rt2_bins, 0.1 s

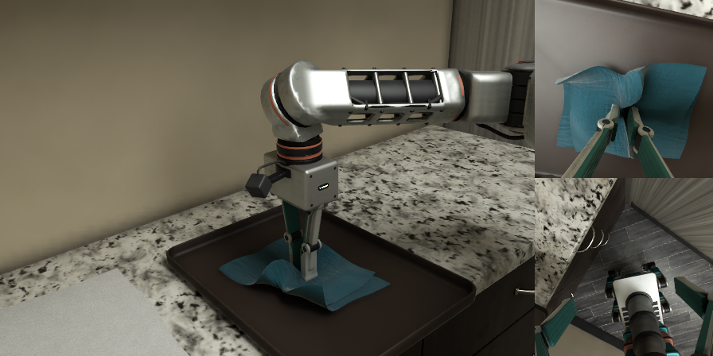R 418 28 1159, 0 0 -100, 0 -100 0, 144. L 328 590 944, 0 0 -100, 72 69 0, 14. Camera -339 528 1376, 91 15 -39, 14 -99 -5

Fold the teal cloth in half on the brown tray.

0 128 128 128 128 128 128 0 128 128 128 128 128 128 232
